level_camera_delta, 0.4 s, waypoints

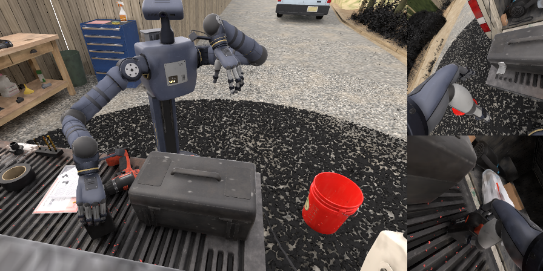R -338 615 391, -14 97 -18, 50 -9 -86, 40, tips 16 18 124, 20 74 126, 4 74 125, -13 74 122, -28 74 109. L 80 330 767, -1 100 -1, -58 0 82, 96, tips 15 11 123, 21 -104 125, 4 -105 125, -13 -105 122, -28 -103 103. Camera 702, 0 60 80, 100 0 0

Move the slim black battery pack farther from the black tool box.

R500500500500499500507t500496500i500505500m500504500r500504500l500505500 L512518488494499508480t500482502i500513501m500512500r500513500l501510505
